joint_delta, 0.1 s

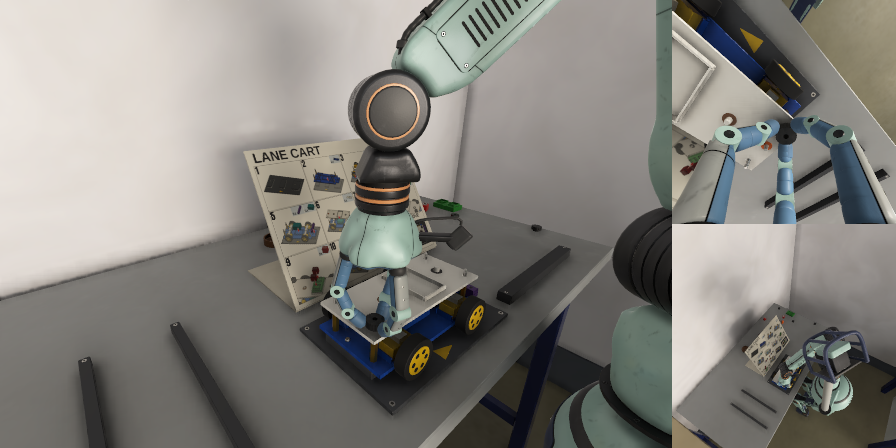R joints -45 -4 130 -11 46 -51, 215 224 94, -1 0 -100, -24 97 0, 19, tips 0 -15 146, 16 8 146, -16 11 146. Torso joints 165. Base. Camera -20 488 360, 71 -60 -37, -64 -77 0

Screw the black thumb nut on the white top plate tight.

R500499501496499798485t500509496i482493491m515490492 B500500500
